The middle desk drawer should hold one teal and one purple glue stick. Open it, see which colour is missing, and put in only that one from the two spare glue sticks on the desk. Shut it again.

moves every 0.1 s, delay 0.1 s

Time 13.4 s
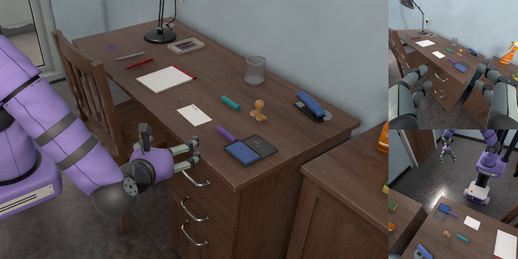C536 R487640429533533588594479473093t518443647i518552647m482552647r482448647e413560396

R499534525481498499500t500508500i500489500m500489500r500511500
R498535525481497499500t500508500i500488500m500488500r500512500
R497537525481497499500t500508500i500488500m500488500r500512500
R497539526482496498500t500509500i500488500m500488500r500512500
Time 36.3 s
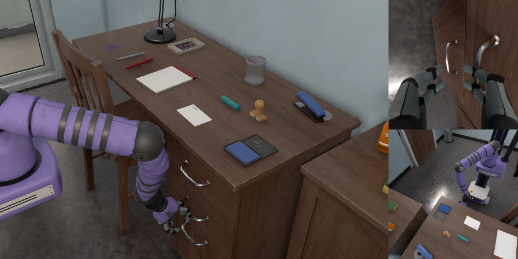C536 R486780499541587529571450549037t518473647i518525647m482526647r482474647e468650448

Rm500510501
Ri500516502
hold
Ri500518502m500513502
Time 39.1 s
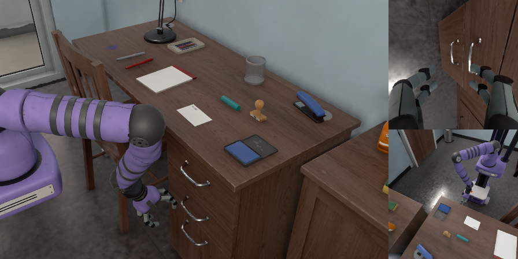C536 R472757489541587528571450550066t518459647i518541647m482541647r482460647e470630437

hold
hold
hold
hold
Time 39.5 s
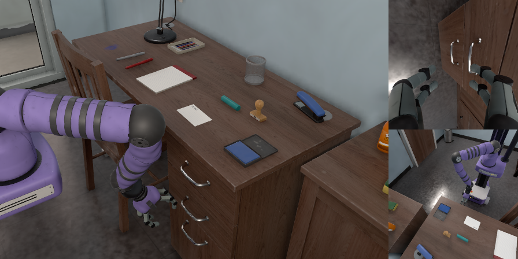C536 R472757489541587528571450550066t518459647i518541647m482541647r482460647e470630437

done
